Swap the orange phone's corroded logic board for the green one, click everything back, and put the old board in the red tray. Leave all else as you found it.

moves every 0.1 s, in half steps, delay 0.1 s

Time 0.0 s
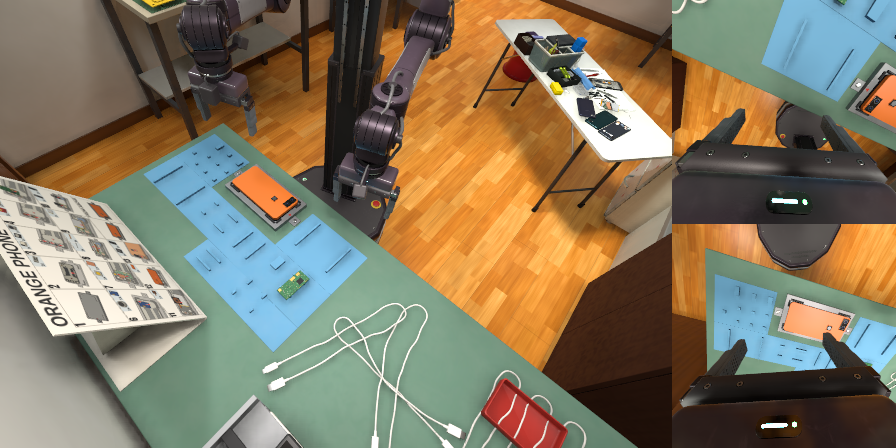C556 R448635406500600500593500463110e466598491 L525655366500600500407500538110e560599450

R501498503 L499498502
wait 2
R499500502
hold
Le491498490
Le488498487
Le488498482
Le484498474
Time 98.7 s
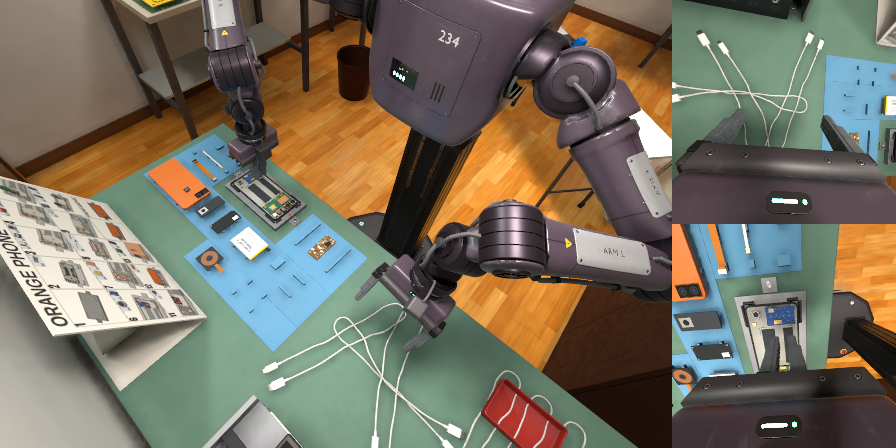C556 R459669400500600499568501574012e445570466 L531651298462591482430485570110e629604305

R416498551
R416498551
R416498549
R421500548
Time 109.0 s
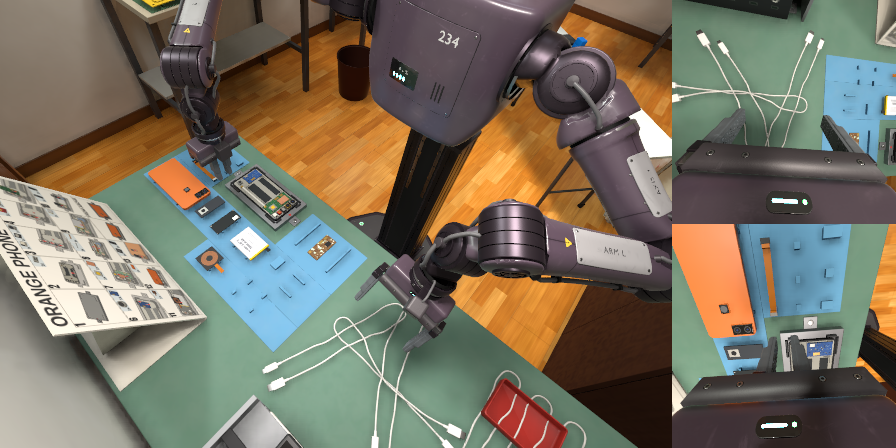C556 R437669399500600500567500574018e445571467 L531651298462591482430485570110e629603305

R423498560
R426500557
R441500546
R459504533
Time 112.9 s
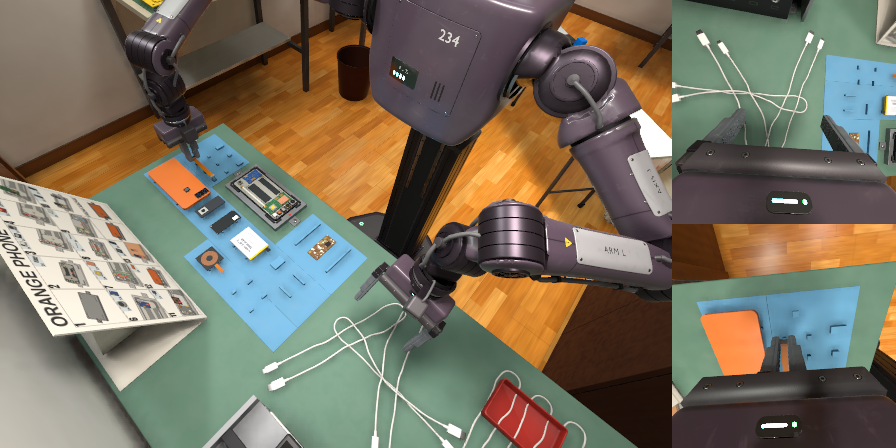C556 R414674416500600500568500573011e448573475 L531651298462591482430485570110e629603305

hold
R506498500
R521486495
R539474488
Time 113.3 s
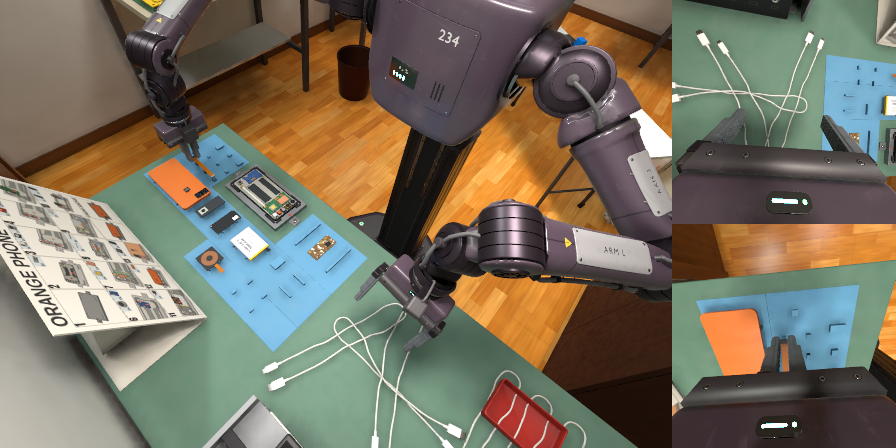C556 R415673416500600500568500573011e448573475 L531651298462591482430485570110e629603305

R568474475500498500500e503490503
R592480468e499492497
R603488463500498500500e495498490
R602496465e492496482
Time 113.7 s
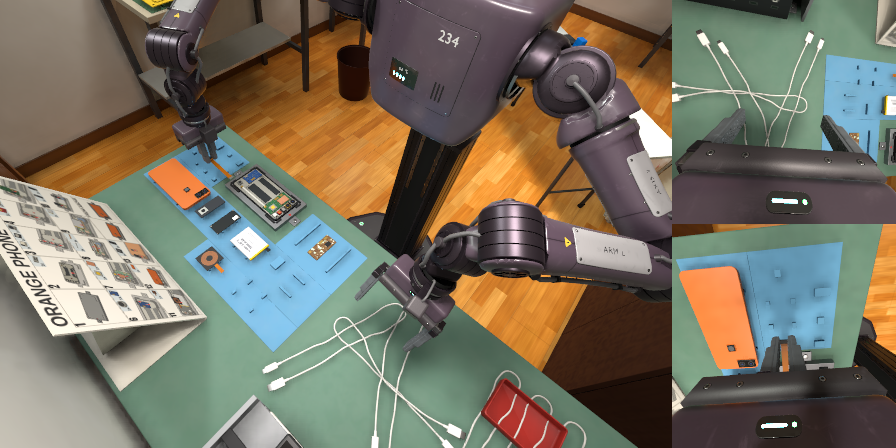C556 R431669410499600500567501574011e449572477 L531651298462591482430485570110e629603305

R600498464500498500500e486494469
R598500465501496498500e484496459
R577508474e486500460
R550512483e489502468
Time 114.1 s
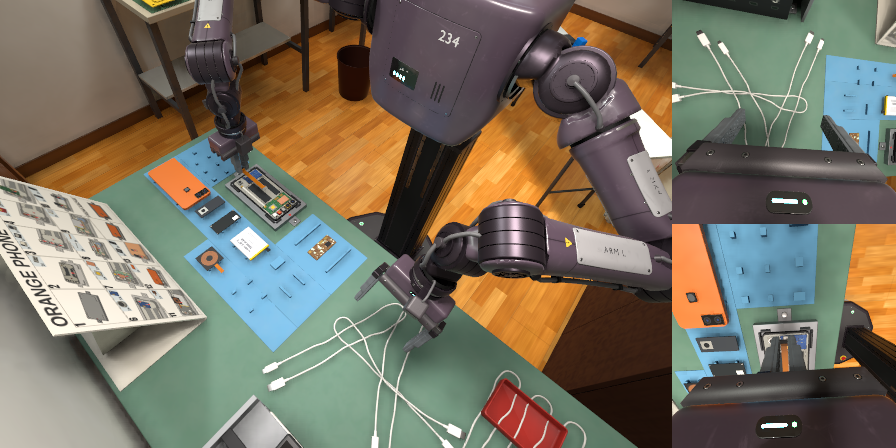C556 R452669402500600500566500576011e446571471 L531651298462591482430485570110e629603305

R526516493
R509516499
R501510503
hold
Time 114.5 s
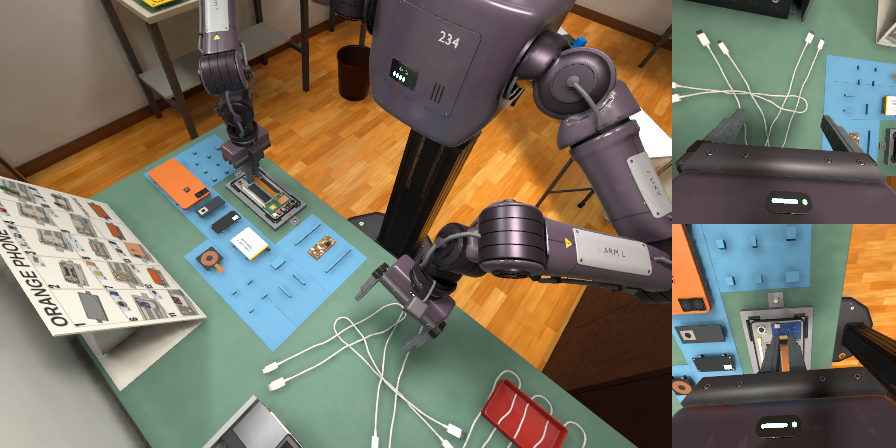C556 R457672401500600500566500575011e445572467 L531651298462591482430485570110e629604305

hold
hold
R500504500
R500510500
R500510500
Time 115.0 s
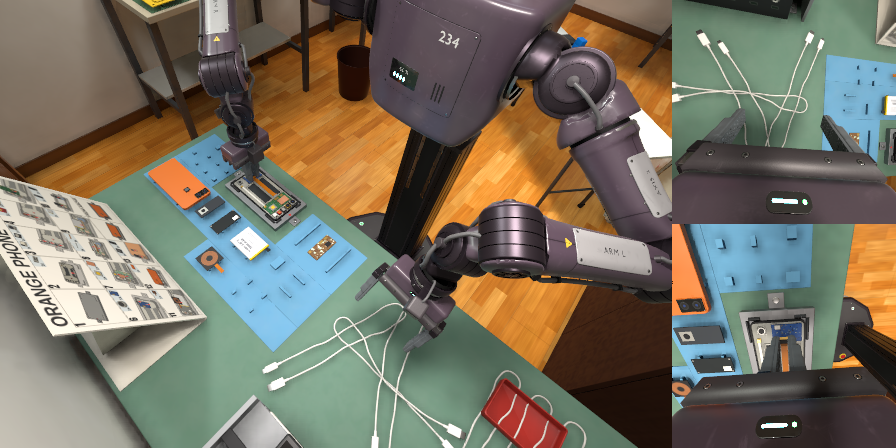C556 R456673400500600500566500575011e445572466 L531651298462591482430485570110e629604305

R501504503499498502514
R501500503499498502505
R502500501500500500500
hold
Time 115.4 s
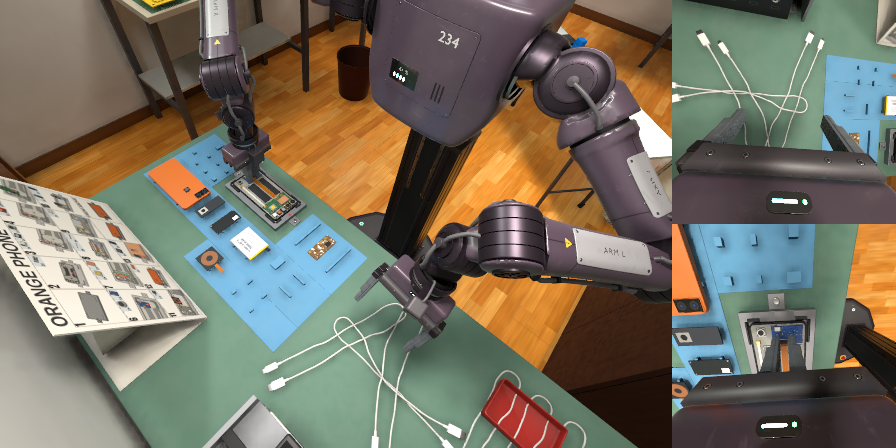C556 R456674400500600500565501576011e445573466 L531651298462591482430485570110e629604305

hold
R501498503
hold
hold
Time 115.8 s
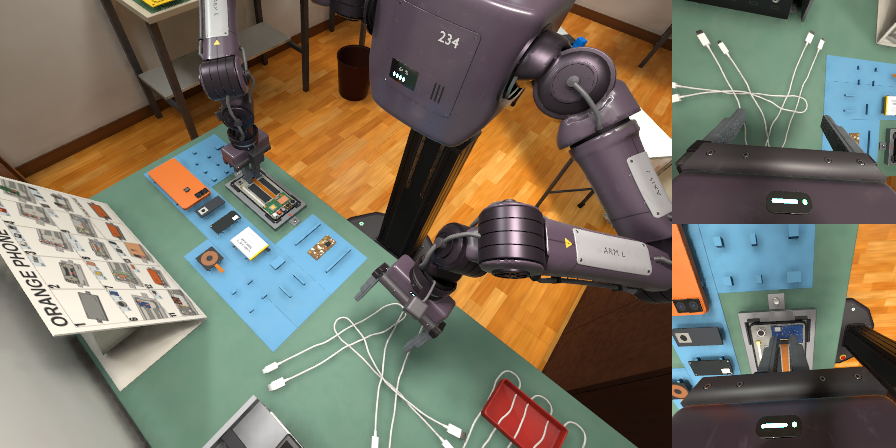C556 R456675400500600500565500576016e445573466 L531651298462591482430485570110e629604305

hold
R503492499
R504488495
R514492482499502502500
R524496466497504501500
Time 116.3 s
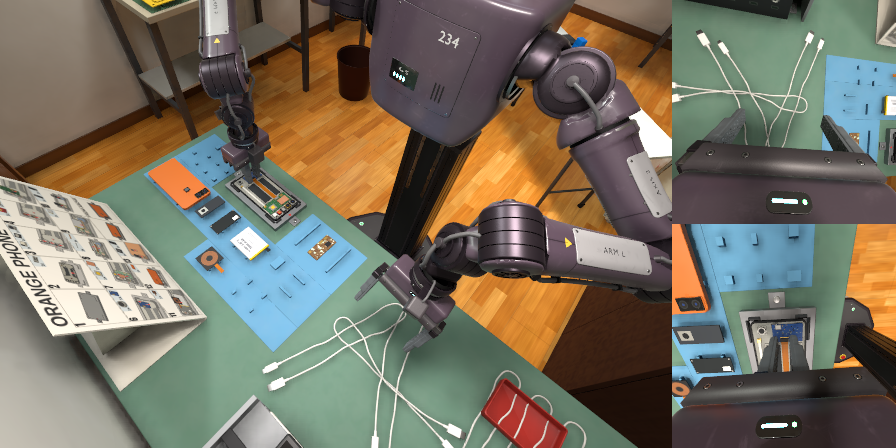C556 R457673400500600500565500576016e445572466 L531651298462591482430485570110e629604305

R529498460497504501500
R526500461
R518506477499502502500
R508508490
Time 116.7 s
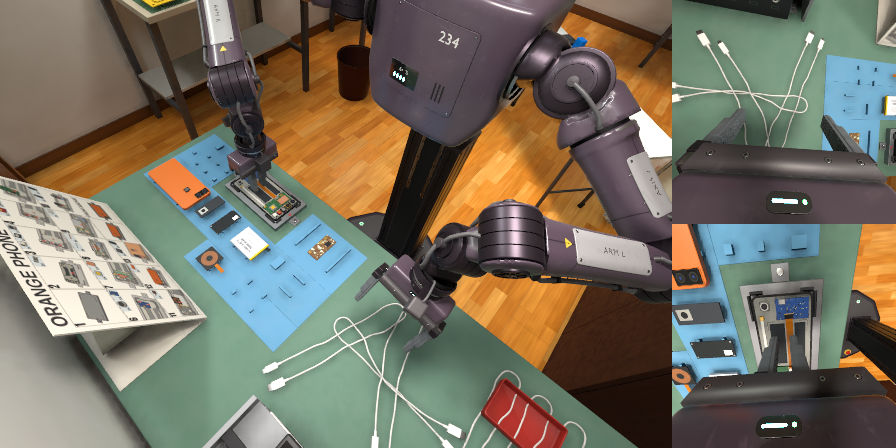C556 R462673392499600499567502574016e442573456 L531651298462591482430485570110e629604305

R503508499
R501508503
R501506503
R500506500
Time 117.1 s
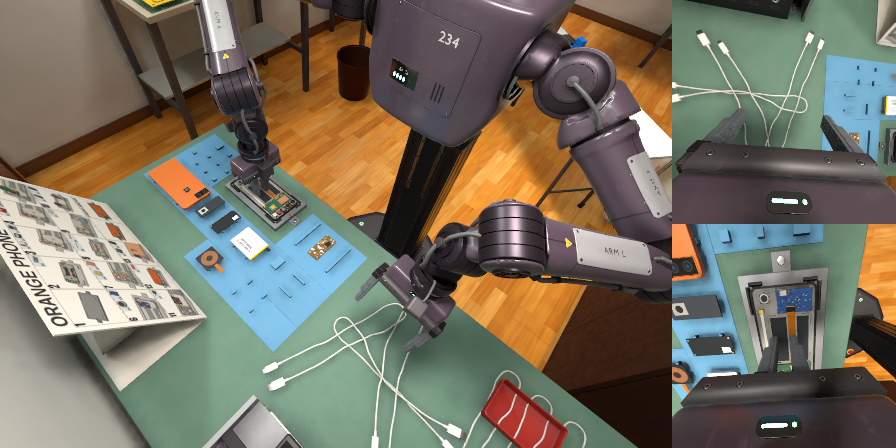C556 R463675390498600498567502574016e442574454 L531651298462591482430485570110e629603305

hold
hold
hold
R501492503e501488498
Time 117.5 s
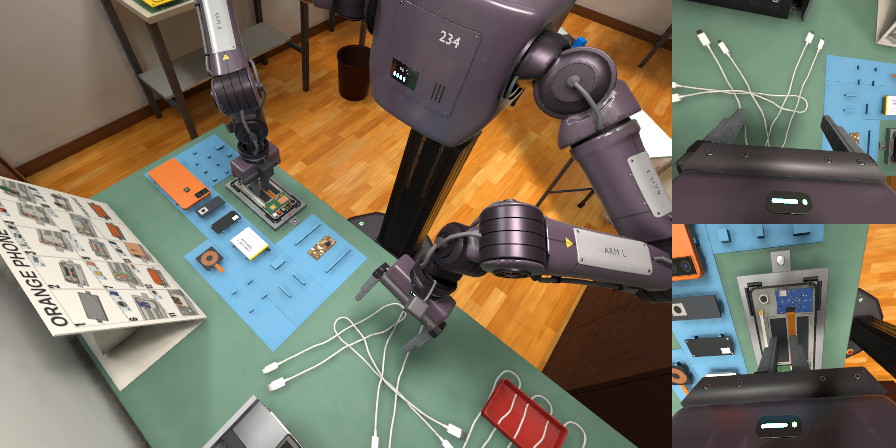C556 R463675390498600499567502574016e442574454 L532651298462591482430485570110e629604305

R501478498500498500540e500488500
R499466487500484500540e500488489
R498466473500466500540e499480476
R496478455500450500540
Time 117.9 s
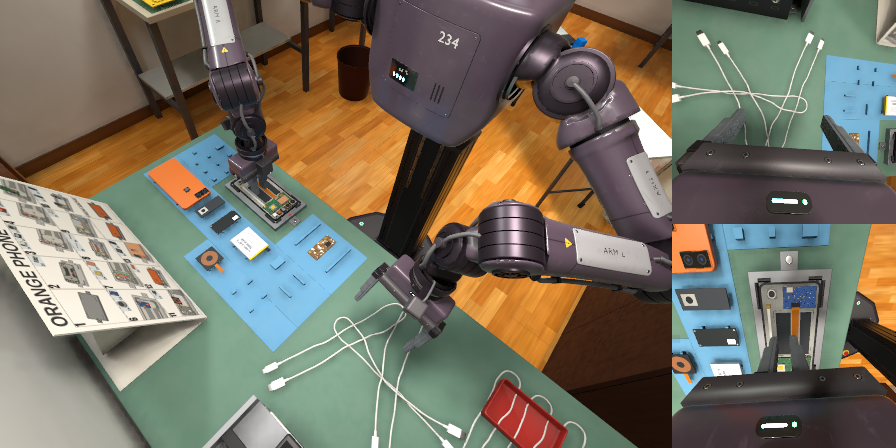C556 R462670388499600499561502580016e442571453 L531651298462591482430485570110e629604305

R494490444500440500540
R495498442502436501540
R495500442502436501540
R495498442500436500530e506486440
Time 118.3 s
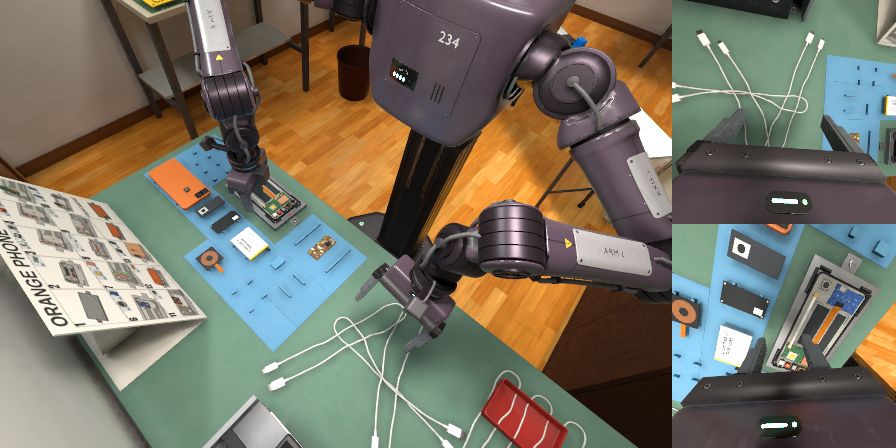C556 R461669376499600499519501598059e442568442 L531651298462591482430485570110e629604305

R494498444500434500500e509488439
R492498443500436500500e513488439
R492498443500436500500
R492498443500434500500
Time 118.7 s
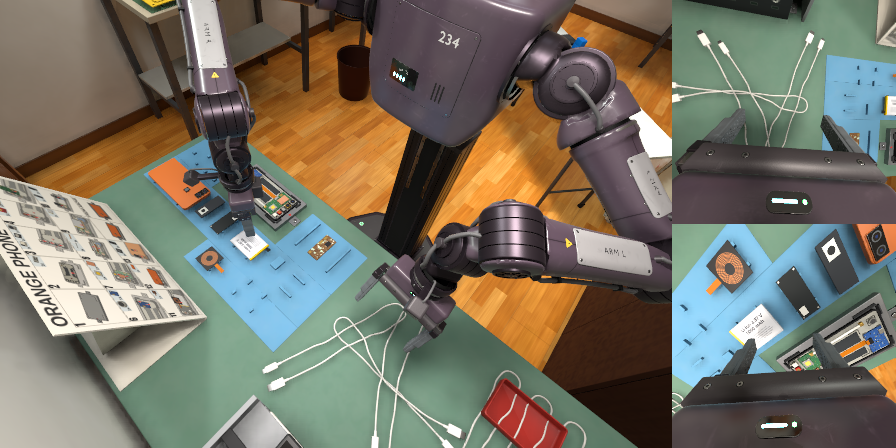C556 R459669363500600500470500595081e444566429 L532651298462591482430485570110e629603305

R494498444498436499500
R495500453500446500500
R495504464500458500500
R499508480498476499500
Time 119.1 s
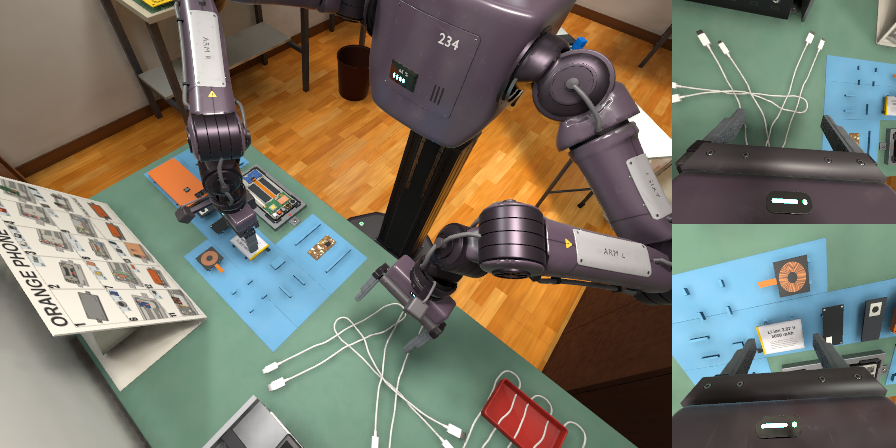C556 R458669351501600500431500572081e448564417 L531651298462591482430485570110e629604305

R500512496
R499510504
R500506504499500502500
hold
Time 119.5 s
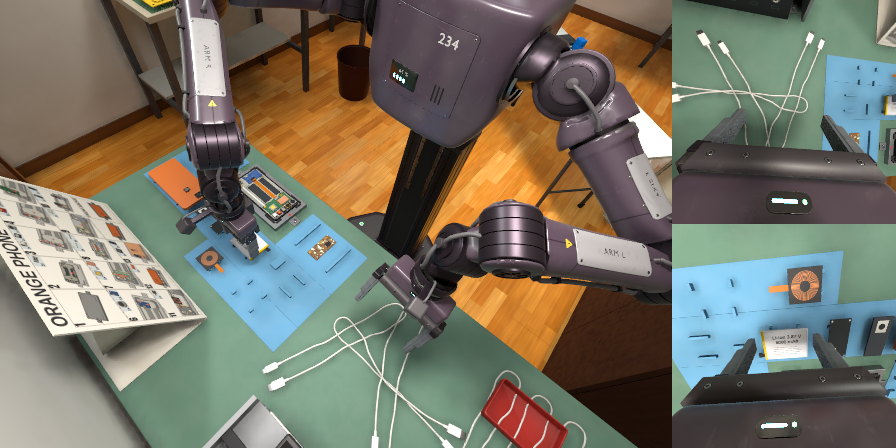C556 R457671349501600500426501568081e449565414 L532651298462591482430485570110e629604305

R501500503
hold
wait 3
R499498504
hold
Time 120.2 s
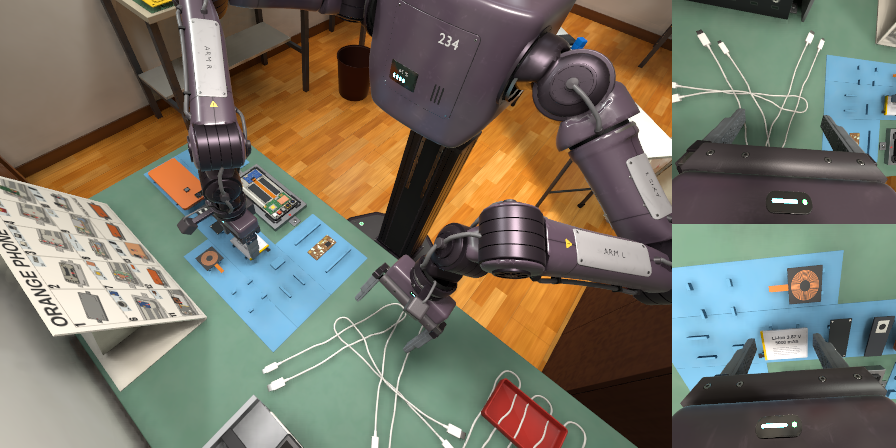C556 R457672349500600500426500567081e449565414 L532651298462591482430485570110e629604305

R499500504
hold
hold
R501508503
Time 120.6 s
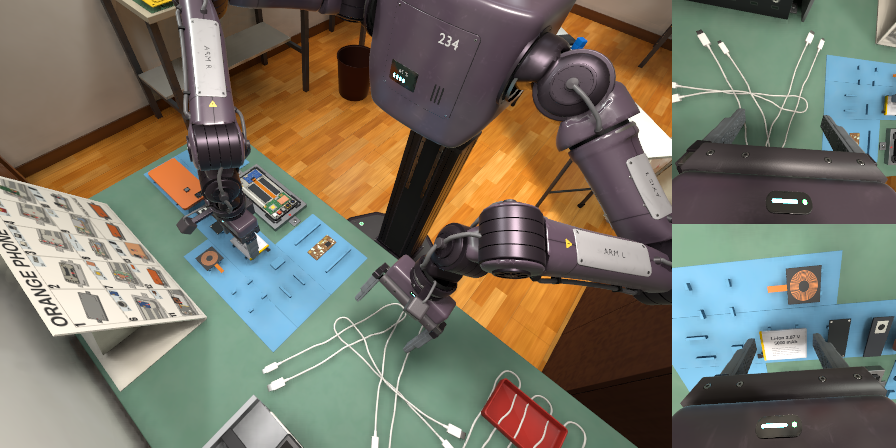C556 R457672349500600500426500567081e449565414 L532651298462591482430485570110e629604305

R503518503
R501522503
R501520503
R501512503
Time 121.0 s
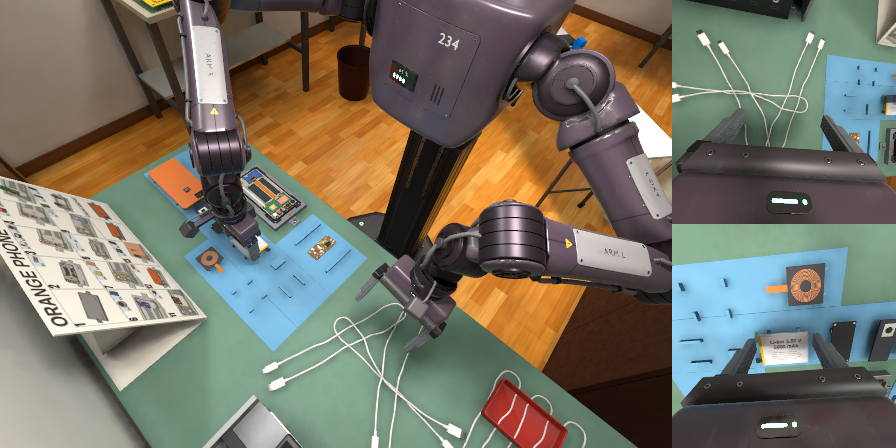C556 R457676349500600500426500567081e449567413 L532651298462591482430485570110e629604305

R501504503
hold
hold
R499500502500502500484
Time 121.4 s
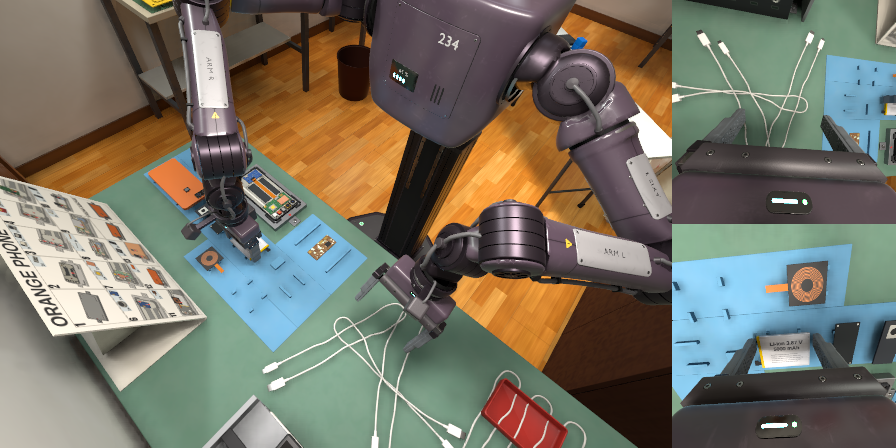C556 R457677349500600500426500567081e449568413 L532651298462591482430485570110e629604305

hold
hold
hold
hold
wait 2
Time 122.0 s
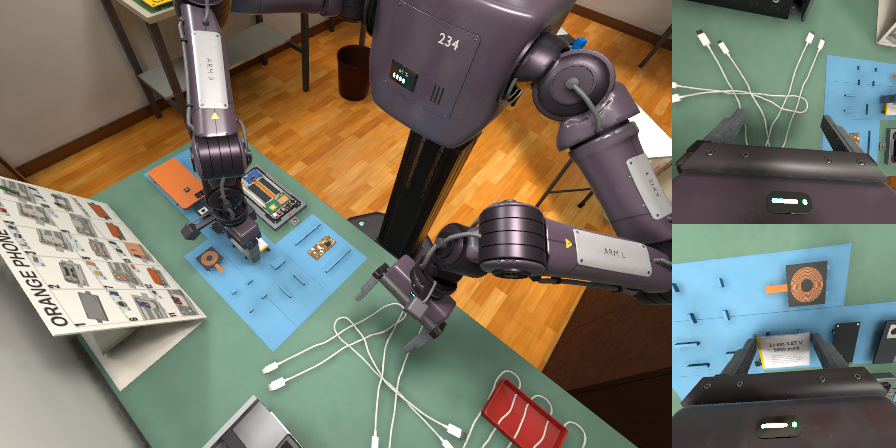C556 R457677349500600500427500568081e449569413 L532651298462591482430485570110e629604305

hold
hold
R501494503
R501490503
R499484502
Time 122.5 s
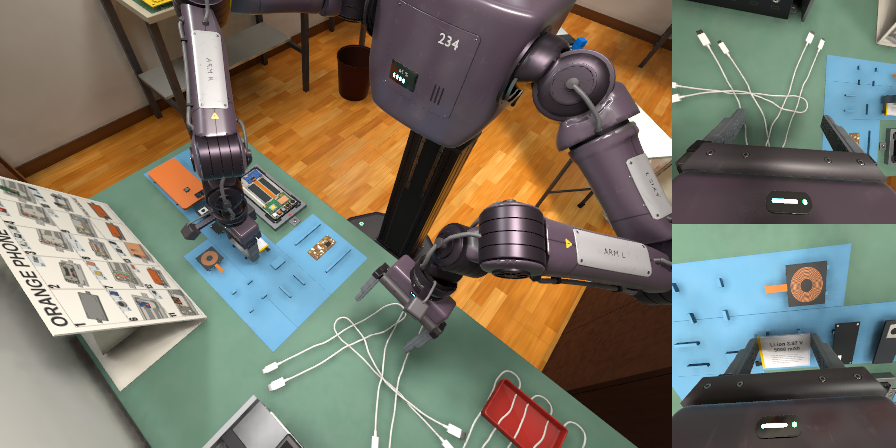C556 R457677349500600500427500568075e449568413 L532651298462591482430485570110e629604305

R499480504
R500486504
hold
hold
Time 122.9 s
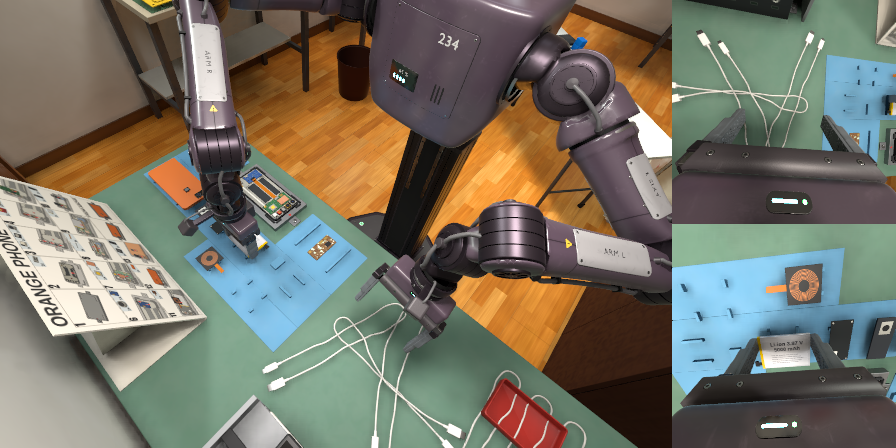C556 R457674349500600500427500568075e449567414 L532651298462591482430485570110e629604305

hold
R503488519
R504476538e491476529
R506472567e484472552
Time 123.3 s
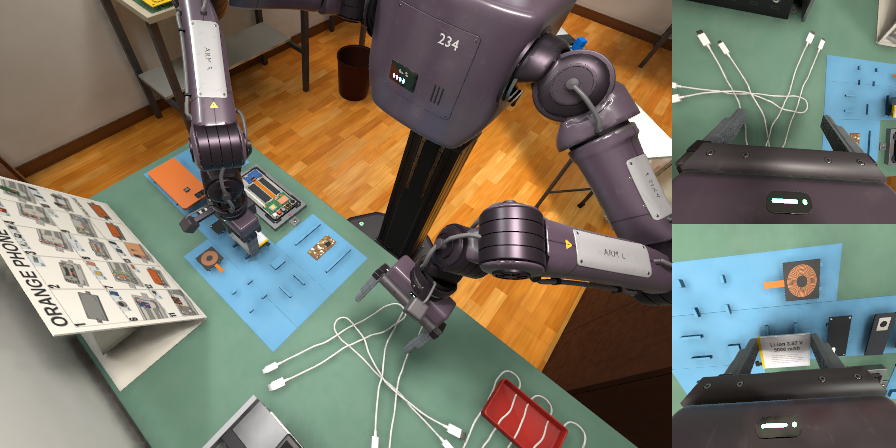C556 R458672352500600500427500568075e448566415 L531651298462591482430485570110e629604305

R508478589e477484575
R508488600e478496584
R508496600501498498500e485496582
R510500599e488508590
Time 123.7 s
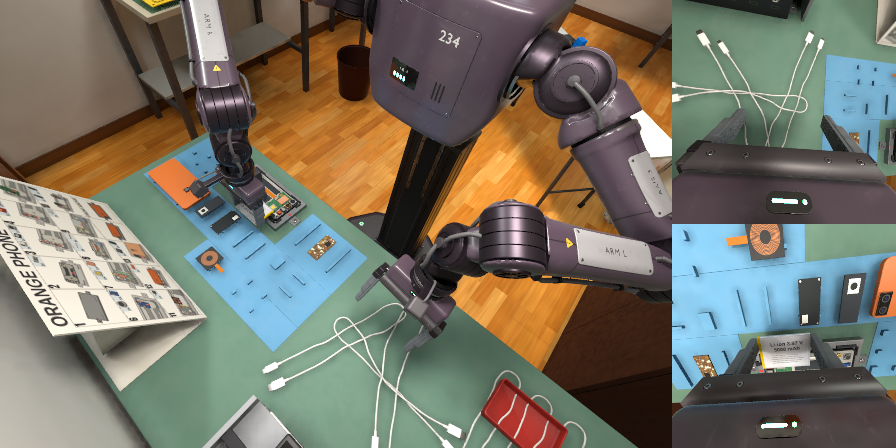C556 R459668371500600499427500568075e444562431 L532651298462591482430485570110e629603305

R510500590e493524590
R508506568
R505512541e499520536
R503516519e497520512
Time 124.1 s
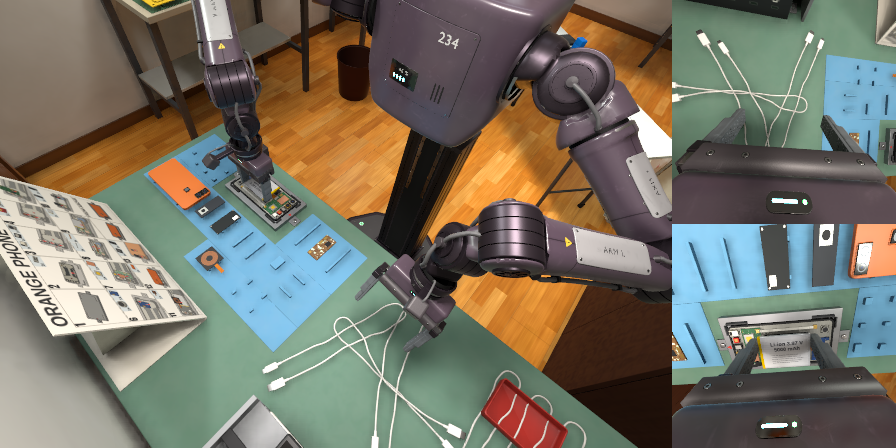C556 R461670388501600499426501567075e442565450 L531651298462591482430485570110e629604305

R500516504e497520501
hold
hold
hold
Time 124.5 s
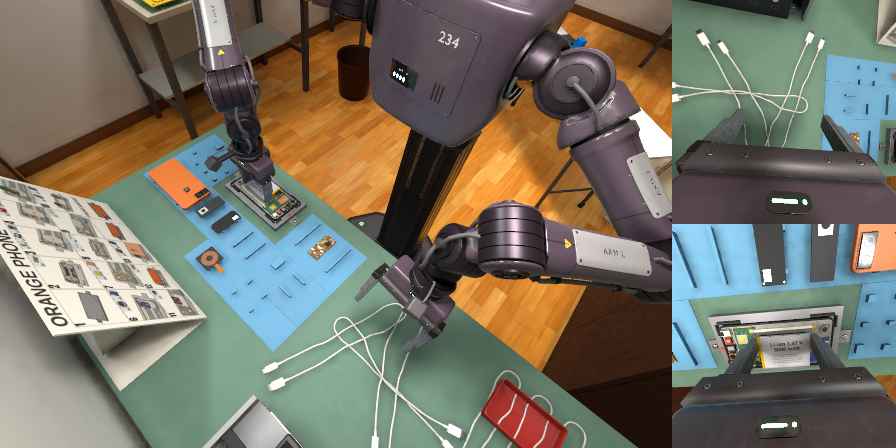C556 R461672389501600500426501567075e442569452 L531651298462591482430485570110e629604305

R503500503
hold
R501504503
R502508501
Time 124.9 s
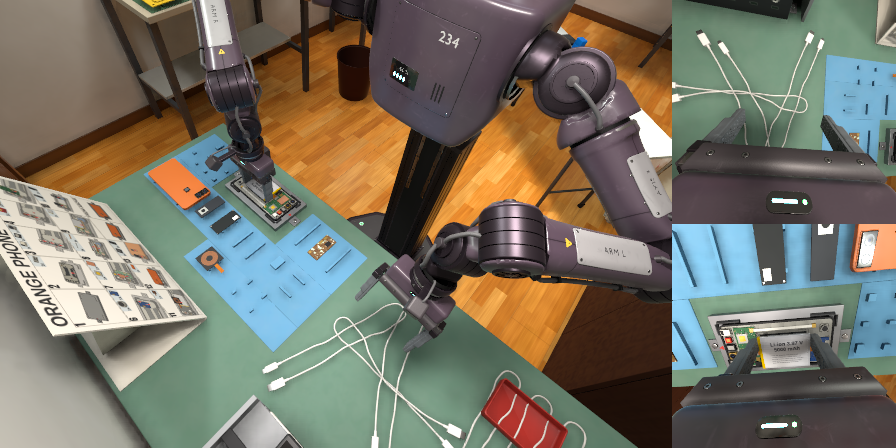C556 R461673389501600500426501567075e442569452 L531651298462591482430485570110e629603305

R502508501
R500504500499500502514
R501502503499500502505
R501500503
